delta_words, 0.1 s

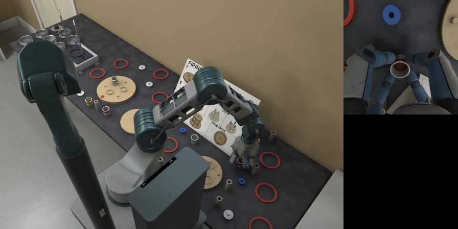R 313 1107 724, 0 100 0, -52 0 86, 33, tips 0 -27 158, 24 0 158, 0 25 158, -26 0 158. Base. Camera 1907, 0 74 67, 100 0 0

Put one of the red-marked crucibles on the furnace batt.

R left 8 up 27 away 6 close 18t500508497i492500496m500488496r512500496
